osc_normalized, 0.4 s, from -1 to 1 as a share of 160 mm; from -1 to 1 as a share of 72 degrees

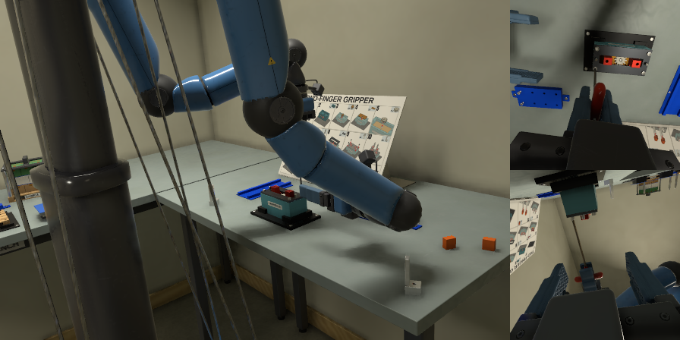R 355 -135 921, 22 98 0, -98 22 0, 80. L 412 -35 991, 0 0 -100, 28 96 0, 16. Base. Camera -410 -699 1238, 68 68 -27, 68 -72 -10

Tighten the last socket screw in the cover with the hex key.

[0.000, 0.000, 0.000, 0.000, 0.000, 0.000, -0.71, 0.001, 0.000, 0.025, 0.002, 0.000, -0.087, 0.81, 0.000, 0.000, 0.000]
